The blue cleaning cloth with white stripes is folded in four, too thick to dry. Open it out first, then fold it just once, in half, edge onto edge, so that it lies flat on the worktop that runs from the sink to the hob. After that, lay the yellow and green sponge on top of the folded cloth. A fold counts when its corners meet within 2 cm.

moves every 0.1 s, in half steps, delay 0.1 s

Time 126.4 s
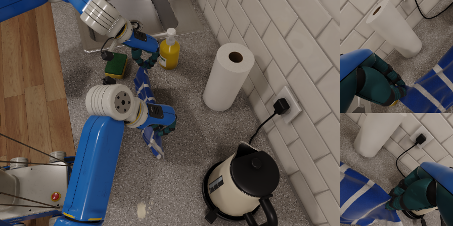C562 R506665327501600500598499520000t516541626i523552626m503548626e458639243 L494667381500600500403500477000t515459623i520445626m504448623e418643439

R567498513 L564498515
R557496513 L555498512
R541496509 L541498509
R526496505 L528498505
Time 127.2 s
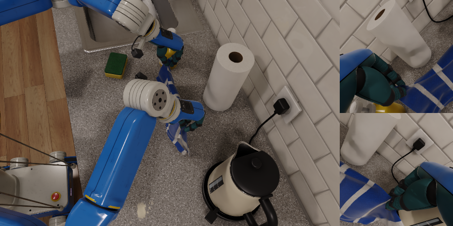C562 R521665330501600500598499520000t516541626i523552626m503548626e461638252 L510667385501600500403501477000t515459623i520445626m504448623e424643432

hold
hold
hold
R498498499
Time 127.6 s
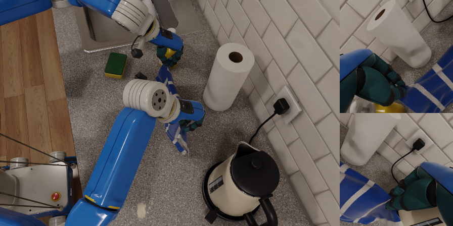C562 R521665330501600500598499520000t516541626i523552626m503548626e461638252 L510667385501600500403501477000t515459623i520445626m504448623e424643432

L498496499
R498500499500498500500 L498500499
R497506497500496500500 L496508499
R493516496500492500500 L492518500
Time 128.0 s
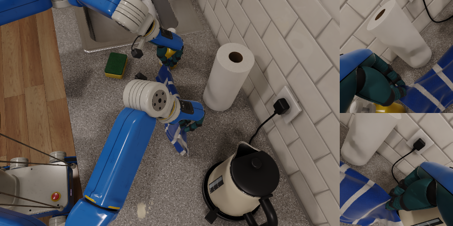C562 R521666330501600500598499521000t516541626i523552626m503548626e461639251 L510668385501600500403501477000t515459623i520445626m504448623e424643432

R489522495502488501500e494524484 L487526501
R483524493502484501500 L482526499
R477520492500482500500 L476520496
R467516491500482500500 L467514493
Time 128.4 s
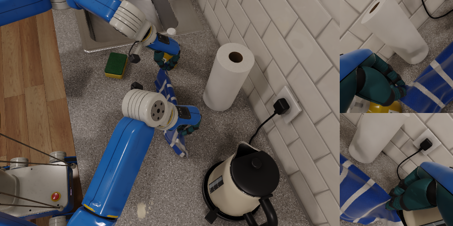C562 R519671329501600500595499531000t516541626i523552626m503548626e459643247 L507674385501600500403501477000t515459623i520445626m504448623e422646434

R455510490500484500500 L455512492e483506518
R445510490500486500500 L445512490e480504522
R441512489500488500500 L441512489
R441518489 L441518487
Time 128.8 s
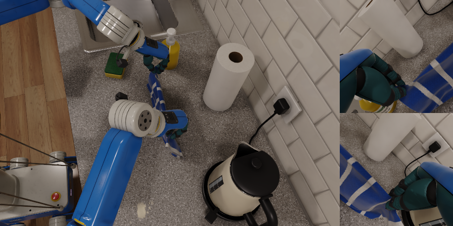C562 R509674327502600501591498541000t516541626i523552626m503548626e456645240 L498677383502600500403502477000t515459623i520445626m504448623e418647438

R443528487 L443526487
R443538487 L443534487
R441546487 L441540489
R441548489 L443542489
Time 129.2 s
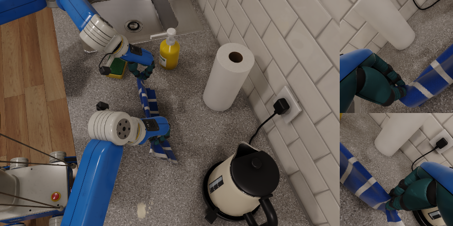C562 R499680325502600501591498541000t516541626i523552626m503548626e453647235 L488682381502600500403502477000t515459623i520445626m504448623e415650441

R445548490 L445542490
R447546490 L447540490
R451544489 L449538489
R453542490 L453536490
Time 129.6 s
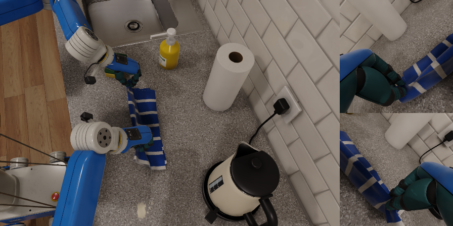C562 R487691322501600501591498541000t516541626i523552626m503548626e449652229 L476692378501600500403502477000t515459623i520445626m504448623e409657444

R457540491 L457534491
R461538492 L463532492
R469534494 L470530494
R476528496 L476526496e491508502
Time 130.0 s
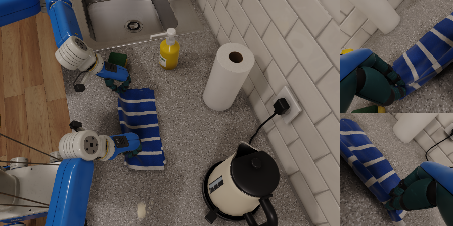C562 R480699321501600501591498541000t516541626i523552626m503548626e446656227 L469699377501600500403502477000t515459623i520445626m504448623e406661445

R482522497e491520496 L480522497
R486514498 L486514496
L492506498
hold
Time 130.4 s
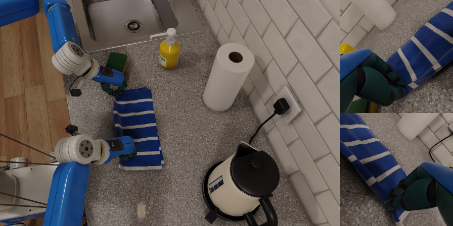C562 R477703320501600501591499541000t516541626i523552626m503548626e445659226 L466703376501600500403501477000t515459623i520445626m504448623e404662446

hold
hold
hold
L499498502
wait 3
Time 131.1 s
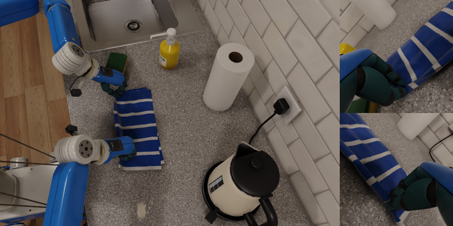C562 R477703320501600501591499541000t516541626i523552626m503548626e445659226 L466703376501600500403501477000t515459623i520445626m504448623e404662446

Rt502527489i496482492m502493496 Lt502483493i500514494m501503499
Rt501511495i498495497m501504498 Lt501495498i500503498m501495501
Rt500492499i498511500m501513500 Lt500511501i500490500m500487502
Rt500486499i499519500m500516500 Lt499518501i499486500m500483501
Rt500481499i498517500m500514499 Lt499520501i500484500m500485500
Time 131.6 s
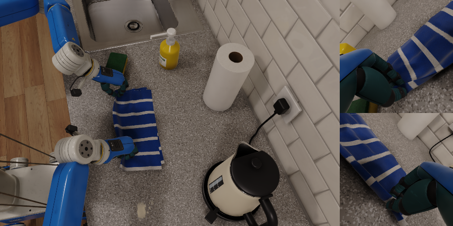C562 R477703320501600501591499541009t516536625i522561626m504560625e445659226 L466703376501600500403501477014t516467624i521438625m504437625e404662446

Rt499485499i499511499m500511500 Lt499511501i500491500m500492500
Rt499493500i499503499 Lt500504500i500497500
hold
Lt500499500
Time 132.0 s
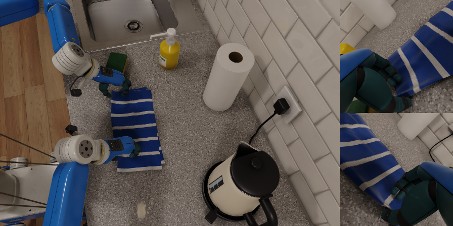C562 R477703320501600501591499541033t515523625i521571625m504571625e445659226 L466703376501600500403501477033t515477624i521429625m504429625e404662446

Lm500501500
R494498498 L494496498
R485498496 L484496498
R475496493500502500500 L474496495
R467494493500504500500 L467494493
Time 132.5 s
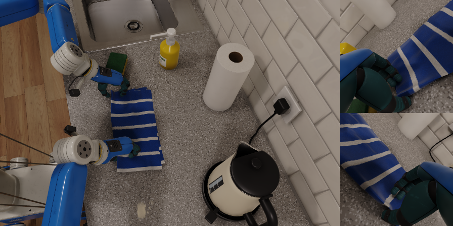C562 R475703320501600501591499541033t515523625i521571625m504571625e444659225 L464703376501600500403501477032t515477624i521429625m504430625e404662446

R470486494500508500500 L470488494
R484474498500510500500 L483476495500502500500
R498460501500510500500 L496462499
R503452503499510502500 L504450501499502502500
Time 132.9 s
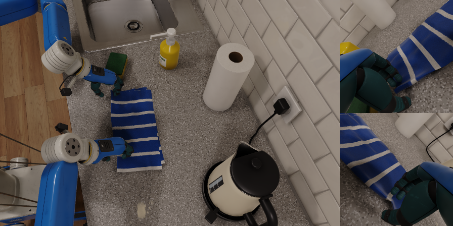C562 R472699319501600501593498536033t515523625i521571625m504571625e444659225 L460700375501600500403502478032t515477624i521429625m504430625e403661447

R515452500499512502500 L514450504
R530464496500512500500 L528458510
R554476491498512499500 L549470517500502500500
R578484485498510499500 L572476523
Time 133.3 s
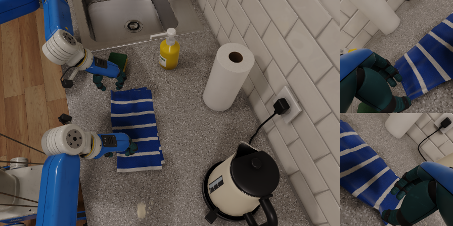C562 R478691318501600500596499528033t515523625i521571625m504571625e447654228 L466691377501600500402501478032t515477624i521430625m504430625e406656447

R596486482500510500500 L586478527e521480489
R603488478500510500500 L591480530500502500500
R592490481500508500500 L580484527
R568492485 L561488520
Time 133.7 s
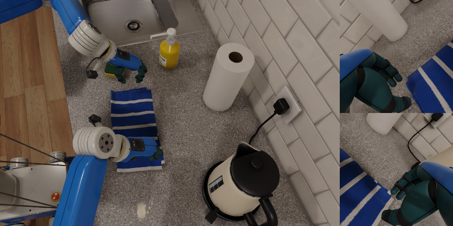C562 R498689314500600500598500521033t515523625i521571625m504571625e449651229 L484687383499600500402500480032t515477624i521430625m504430625e410653444

R542494490501502498500 L538492514
hold
hold
hold
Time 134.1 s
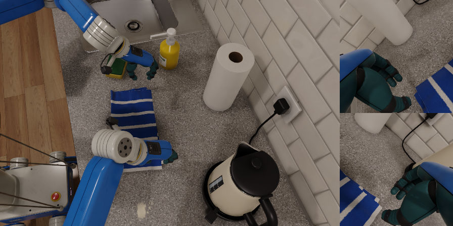C562 R503689313500600500598500521033t515523625i521571625m504571625e449651230 L489687384500600500402500480032t515477624i521430625m504430625e411653443

R498498499
hold
hold
R502504499501500496500 L501504496499500504500
